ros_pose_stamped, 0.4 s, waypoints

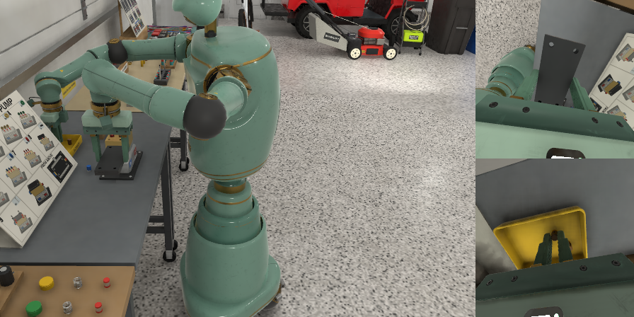R 611 -157 882, 0 0 -100, -21 -98 0, 12. L 398 320 1053, 0 0 -100, 98 -21 0, 58. Base. Camera 331 1276 1567, -24 -84 -49, -97 25 4
right_pose: {position: {x: 0.6112, y: -0.1570, z: 0.8822}, orientation: {x: -0.994, y: 0.106, z: 0.000, w: 0.001}}
right_gripper: {position: 0.0123}
left_pose: {position: {x: 0.3982, y: 0.3198, z: 1.0527}, orientation: {x: 0.777, y: 0.630, z: 0.001, w: 0.001}}
left_gripper: {position: 0.0579}
base: {forward: 0.0000, left: 0.0000, turn_left: 0.000}

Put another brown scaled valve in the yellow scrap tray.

right_pose: {position: {x: 0.6110, y: -0.1570, z: 0.8825}, orientation: {x: -0.994, y: 0.106, z: 0.000, w: 0.001}}
right_gripper: {position: 0.0273}
left_pose: {position: {x: 0.3979, y: 0.3198, z: 1.0536}, orientation: {x: 0.777, y: 0.630, z: 0.001, w: 0.001}}
left_gripper: {position: 0.0327}
base: {forward: 0.0000, left: -0.0001, turn_left: 0.000}
